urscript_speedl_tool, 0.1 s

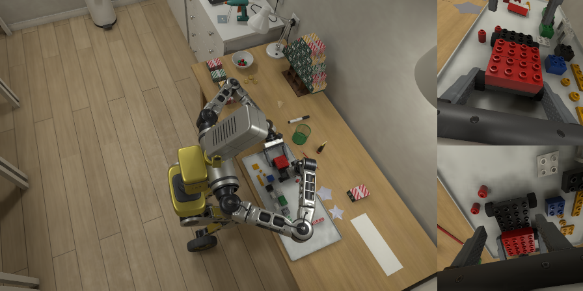R 399 1372 604, -10 96 25, -92 0 -38, 76. L 357 1432 695, 34 46 -82, -93 1 -38, 89. Base. Camera 1454, 2 88 48, 100 -2 0

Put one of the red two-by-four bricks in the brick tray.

speedl(in_tool([-0.154, 0.003, 0.093, 0.00, 0.00, 0.00]), a=5) # right
rq_move(80) # right
speedl(in_tool([0.000, 0.000, 0.000, 0.00, 0.00, 0.00]), a=5) # left
rq_move(71) # left
set_base([0.000, 0.000, 0.00])
